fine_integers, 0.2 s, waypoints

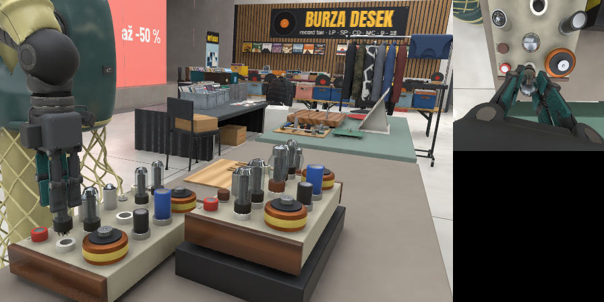R 520 -646 169, 0 0 -100, 91 -42 0, 26. Base. Camera 941 -1129 409, -25 94 -25, 96 27 4
52049,-64576,16898,-26497,-16851,27,2584,0,0,0

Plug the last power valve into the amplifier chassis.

52071,-64652,16028,-26513,-16839,0,0,15,18,2
